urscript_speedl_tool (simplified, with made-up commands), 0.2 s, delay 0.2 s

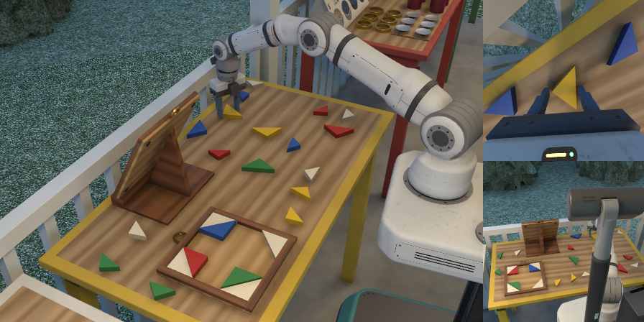R -51 936 1538, 0 100 0, 82 0 57, 56. Base. Camera 960, 0 60 80, 100 1 0

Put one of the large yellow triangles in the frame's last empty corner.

speedl(in_tool([0.001, -0.001, 0.002, 0.00, 0.00, -0.05]), a=5)
rq_move(154)
set_base([0.000, 0.000, 0.00])
